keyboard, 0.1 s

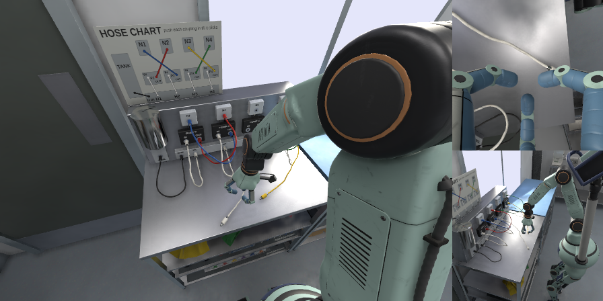R 56 587 351, -13 99 -1, -54 -8 -84, 28, tips 0 -22 133, 19 12 132, -19 11 133. Base. Head -15 45. Camera 696, 0 71 71, 100 0 0

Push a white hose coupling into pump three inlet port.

> a11 f5 s10 q6
